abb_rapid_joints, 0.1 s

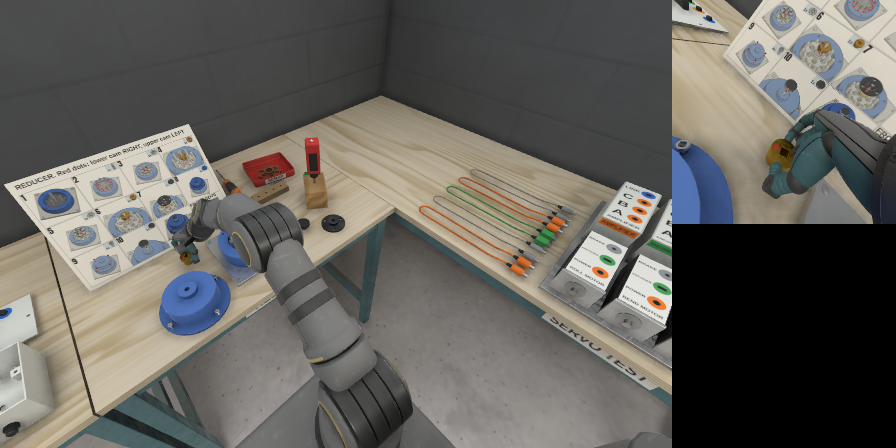R joints 6 55 8 69 34 28 -39, 658 75 16, -7 24 -97, 97 25 0, 20, tips 14 16 90, 15 61 91, 5 37 57. Torso joints 515. Base. Camera 1 105 669, 52 -47 -71, -67 -75 0
MoveAbsJ [5.8,55.3,7.9,68.6,34.4,27.9,-39.2], vmax, fine, tool0;
g_MoveTo 19.9;
Set_thumb [13.6,16.3,90.4];
Set_index [14.5,60.8,90.9];
Set_middle [5.2,37.0,57.4];
Set_torso [514.9];
Set_base [0.0,0.0,0.0];

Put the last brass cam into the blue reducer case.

MoveAbsJ [5.9,55.1,7.9,68.7,34.4,27.8,-39.3], vmax, fine, tool0;
g_MoveTo 5.2;
Set_thumb [14.5,27.2,87.3];
Set_index [16.1,49.8,87.0];
Set_middle [5.2,36.9,54.9];
